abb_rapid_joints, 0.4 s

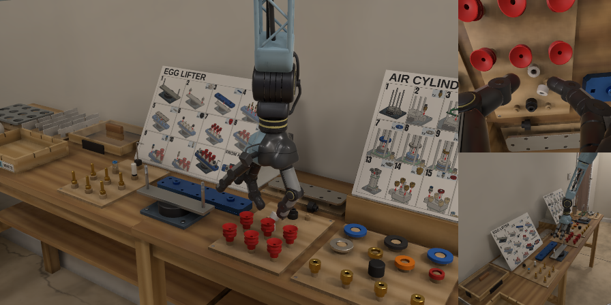R joints 36 80 17 90 -57 19 -56, 645 -241 852, -1 1 -100, 19 98 0, 37, tips 0 -33 176, 30 124 157, 0 28 177, -30 124 157. Torso joints 867. Base. Camera -279 -722 1381, 79 50 -36, 53 -85 -1
MoveAbsJ [35.5,79.6,16.5,90.3,-56.6,19.5,-56.1], vmax, fine, tool0;
g_MoveTo 37.3;
Set_thumb [0.0,-32.9,175.5];
Set_index [30.3,124.3,156.9];
Set_middle [0.0,27.7,177.3];
Set_ring [-30.3,124.3,156.9];
Set_torso [866.7];
Set_base [0.0,0.0,0.0];

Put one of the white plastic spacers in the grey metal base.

MoveAbsJ [35.1,80.8,16.0,89.3,-56.8,18.9,-55.9], vmax, fine, tool0;
g_MoveTo 35.7;
Set_thumb [0.0,-30.8,175.6];
Set_index [30.3,124.9,156.7];
Set_middle [0.0,29.3,177.8];
Set_ring [-30.3,124.9,156.7];
